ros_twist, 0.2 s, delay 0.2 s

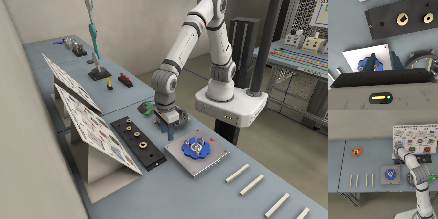R 589 43 98, 0 1 -100, -35 -94 -1, 41. Camera 1033 437 619, -61 -55 -56, -65 76 -4

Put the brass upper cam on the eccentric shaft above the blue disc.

twist: {linear: {x: 0.051, y: -0.080, z: -0.001}, angular: {x: -0.01, y: 0.01, z: -1.72}}
gripper: {position: 0.041}
